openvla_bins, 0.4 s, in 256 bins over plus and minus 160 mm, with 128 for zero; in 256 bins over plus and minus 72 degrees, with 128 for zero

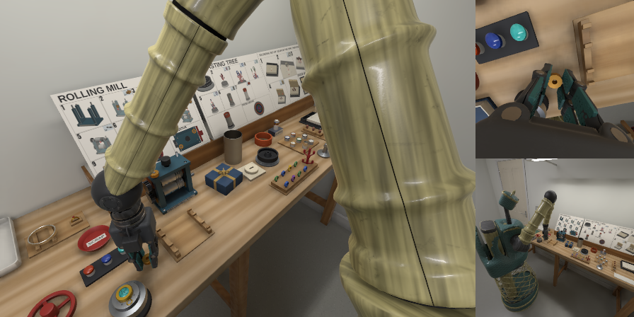R -227 245 556, 0 82 58, 97 -13 18, 22. Base. Head -26 35. Camera 568, 0 -81 -58

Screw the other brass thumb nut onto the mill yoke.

130 91 109 128 105 112 28 128 128 128 128 128
